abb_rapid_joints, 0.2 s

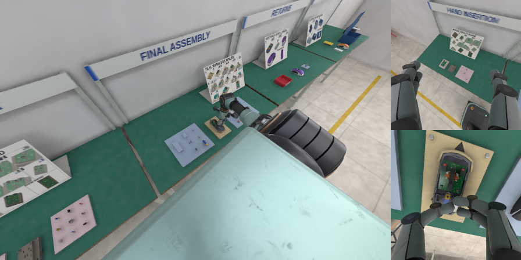R joints 10 41 57 42 -76 55, 406 -576 42, -2 1 -100, 24 -97 -2, 0, tips 0 -11 129, 12 4 129, -12 8 131. L joints 54 146 142 -60 71 -39, 306 375 701, 63 38 -68, 39 -91 -14, 126, tips 0 75 145, 12 -74 147, -12 -74 147. Torso joints 872. Base. Head -42 56. Camera 104 -49 814, 42 -37 -83, -67 -74 0
T_ROB_R: MoveAbsJ [9.8,41.1,57.1,42.1,-76.4,54.7], vmax, fine, tool0;
T_ROB_R: g_MoveTo 0.0;
T_ROB_R: Set_thumb [0.0,-10.9,129.4];
T_ROB_R: Set_index [11.5,4.0,128.8];
T_ROB_R: Set_middle [-11.5,8.2,131.1];
T_ROB_L: MoveAbsJ [53.8,146.0,141.7,-60.1,71.2,-39.1], vmax, fine, tool0;
T_ROB_L: g_MoveTo 126.1;
T_ROB_L: Set_thumb [0.0,75.2,145.4];
T_ROB_L: Set_index [11.5,-74.1,146.5];
T_ROB_L: Set_middle [-11.5,-74.1,146.5];
Set_torso [872.2];
Set_base [0.0,0.0,0.0];
Set_head [-42.0,55.9];

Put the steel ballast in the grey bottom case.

T_ROB_R: MoveAbsJ [9.8,40.6,57.0,41.1,-75.9,55.0], vmax, fine, tool0;
T_ROB_R: Set_thumb [0.0,-8.2,127.3];
T_ROB_R: Set_index [11.5,3.7,128.7];
T_ROB_R: Set_middle [-11.5,2.8,128.2];
T_ROB_L: MoveAbsJ [53.8,146.1,141.7,-60.0,71.2,-39.1], vmax, fine, tool0;
Set_base [0.0,-0.1,0.0];
